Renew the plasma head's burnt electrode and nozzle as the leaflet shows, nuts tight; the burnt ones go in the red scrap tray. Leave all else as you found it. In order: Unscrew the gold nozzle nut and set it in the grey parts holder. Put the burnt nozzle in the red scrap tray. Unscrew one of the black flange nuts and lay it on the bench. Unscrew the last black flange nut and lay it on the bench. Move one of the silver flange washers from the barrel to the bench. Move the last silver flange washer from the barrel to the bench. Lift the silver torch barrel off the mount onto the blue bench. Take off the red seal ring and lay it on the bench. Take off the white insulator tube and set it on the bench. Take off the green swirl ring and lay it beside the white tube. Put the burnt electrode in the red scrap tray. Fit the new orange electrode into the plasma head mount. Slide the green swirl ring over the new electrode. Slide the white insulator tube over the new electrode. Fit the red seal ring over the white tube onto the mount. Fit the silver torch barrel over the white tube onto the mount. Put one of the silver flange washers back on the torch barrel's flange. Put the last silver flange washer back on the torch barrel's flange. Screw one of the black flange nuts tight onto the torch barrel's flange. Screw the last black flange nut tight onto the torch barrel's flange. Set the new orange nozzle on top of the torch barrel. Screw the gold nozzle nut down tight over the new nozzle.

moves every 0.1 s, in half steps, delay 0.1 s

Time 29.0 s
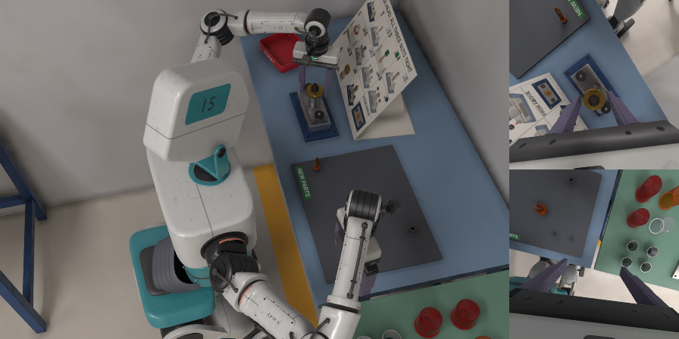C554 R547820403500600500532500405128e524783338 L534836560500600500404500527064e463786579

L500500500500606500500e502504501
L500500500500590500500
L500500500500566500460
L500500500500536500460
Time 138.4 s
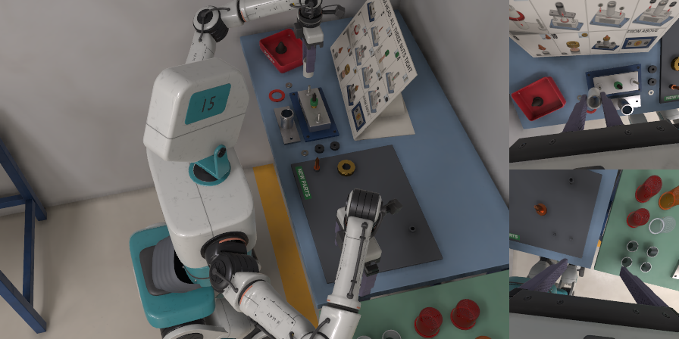C554 R547820403500600500532500405128e524783338 L529829582500600500521500402032e458784580

L488576562
L490576546
L493570531
L497552516
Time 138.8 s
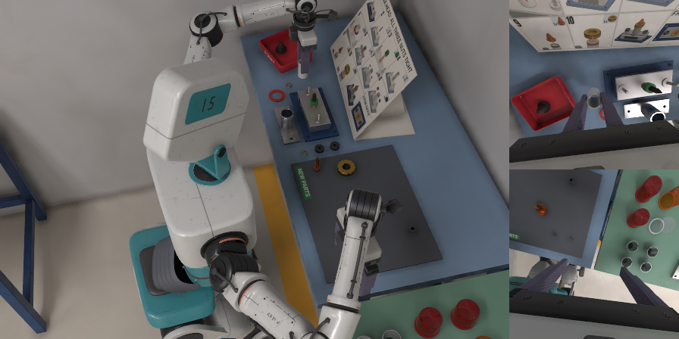C554 R547820403500600500532500405128e524783338 L527843595500600500521500402032e454791583

L500534503500500500513
L500516500
L500504500
hold
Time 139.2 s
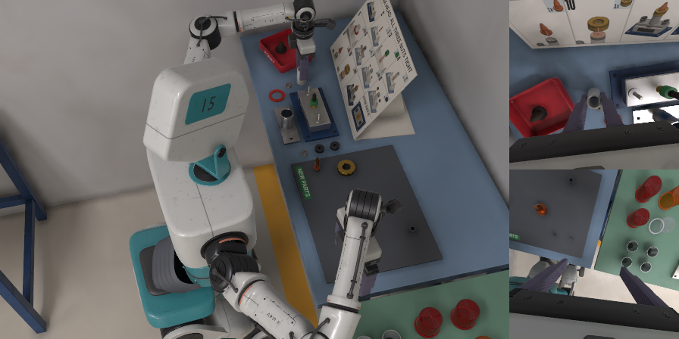C554 R547820403500600500532500405128e524783338 L526854597499600500521500402032e453794584

hold
hold
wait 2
L500468500
L501436496500500500492
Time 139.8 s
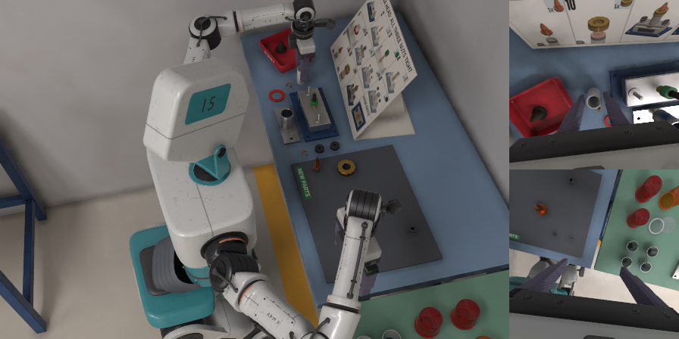C554 R547820403500600500532500405128e524783338 L526853597500600500521500402045e453794584

L507426469
L513436440500500500500
L516448420e514470489
L517458410e519470487
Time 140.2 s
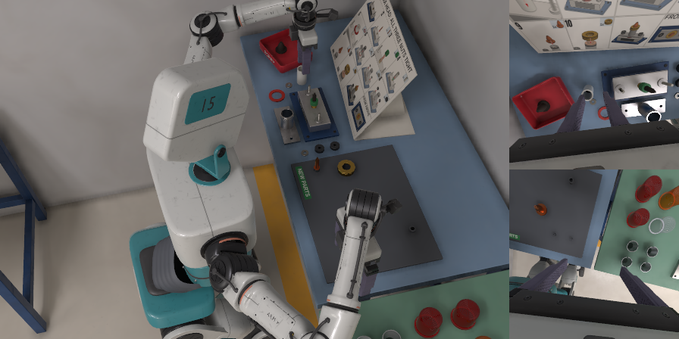C554 R547820403500600500532500405128e524783338 L527841593500600500521500402044e455789582

L519466407e523474485
L520476406
L518500411
L515526422
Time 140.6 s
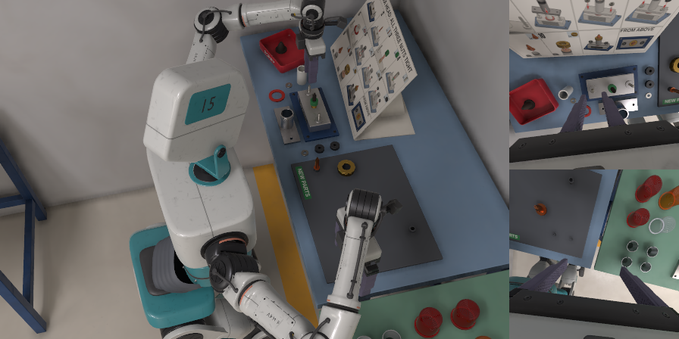C554 R547820403500600500532500405128e524783338 L532832571500600501521501402037e460784579

L510556454
L503570484
L500562500
L500542503
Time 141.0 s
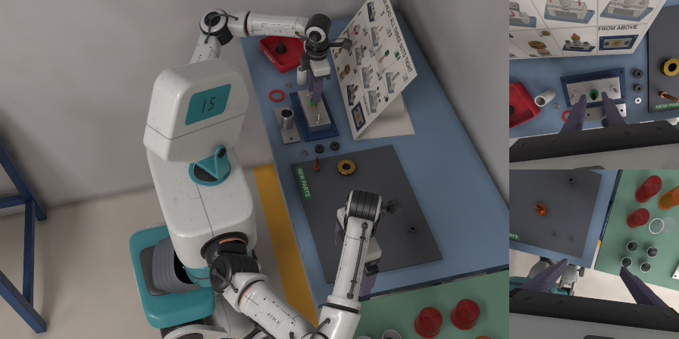C554 R547820403500600500532500405128e524783338 L534840560500600501521501402037e463786579

L500520500
L500506500
hold
L500500500500500500479
hold
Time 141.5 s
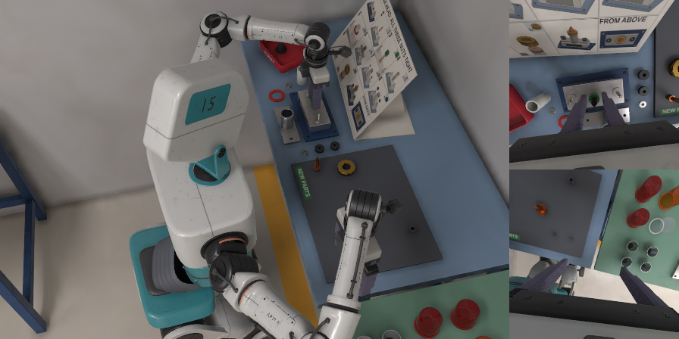C554 R547820403500600500532500405128e524783338 L534848560500600500521500402037e462789580

hold
hold
hold
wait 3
L500478500
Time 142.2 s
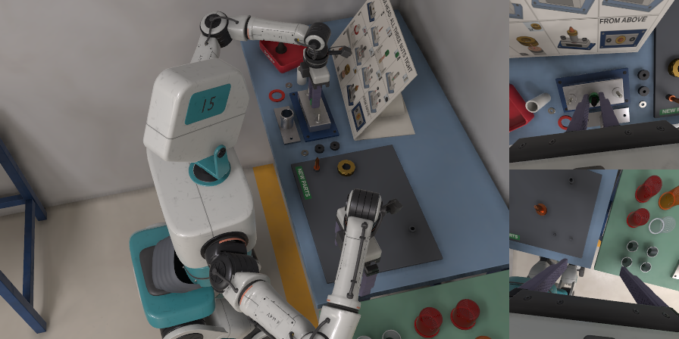C554 R547820403500600500532500405128e524783338 L534848560500600500521500402024e462789580

L500454500
L500436500e500470490
L501430506
L503442534
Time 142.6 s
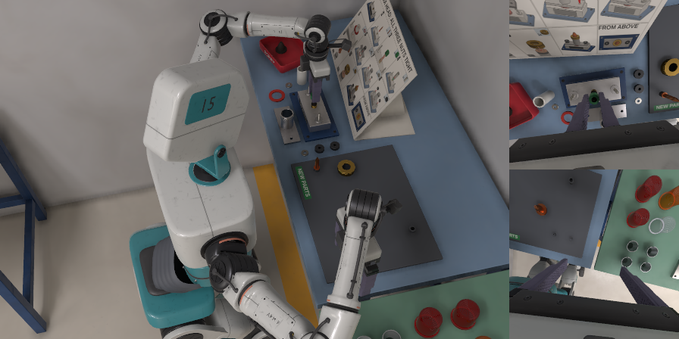C554 R547820403500600500532500405128e524783338 L534839560500600500521500402024e462785579

L506468565
L510506583
L512538587
L512556587
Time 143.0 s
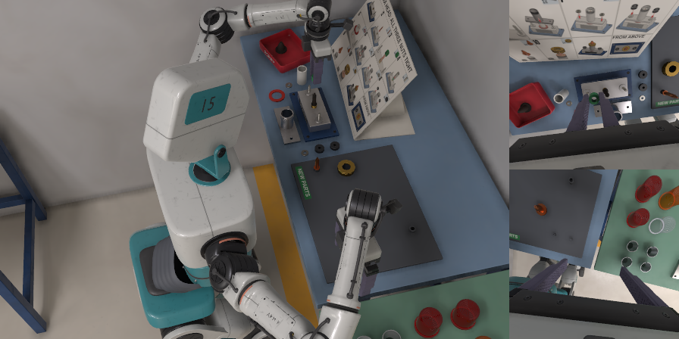C554 R547820403500600500532500405128e524783338 L535831570500600499521499402024e463784578

L511562584
L509566580
L507568573
L507570558
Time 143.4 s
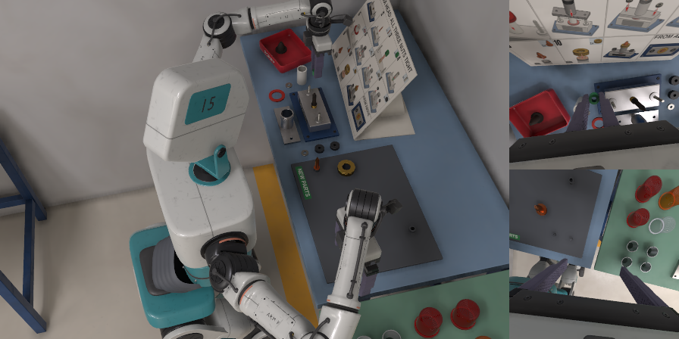C554 R547820403500600500532500405128e524783338 L537845590499600499521499402024e464790580

L507566539
L505552519e499512502
L501534506501500498513
L500516500
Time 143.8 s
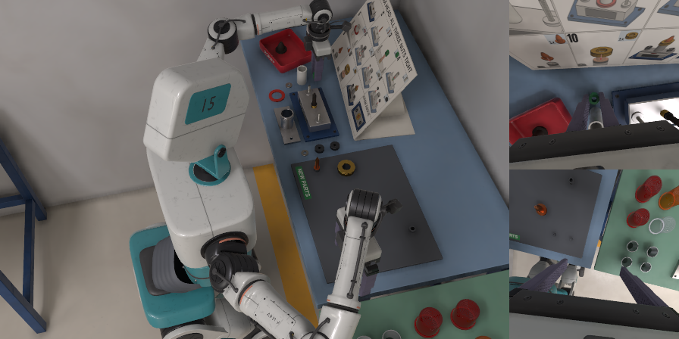C554 R547820403500600500532500405128e524783338 L538859600499600500521500402024e466795580

hold
hold
hold
hold
L500476500
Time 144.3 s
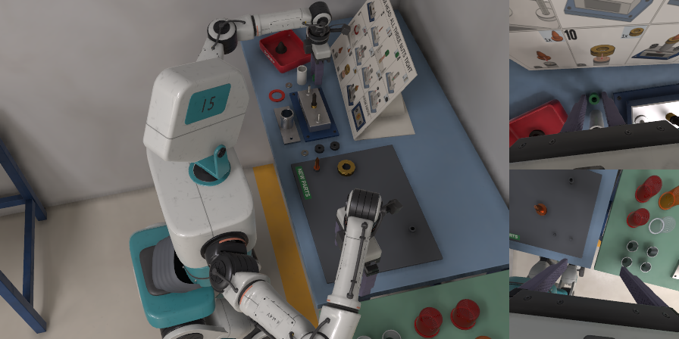C554 R547820403500600500532500405128e524783338 L538861600500600500521500402037e466795581

L500450500
L501428498
L501420493500500500489
L497424466
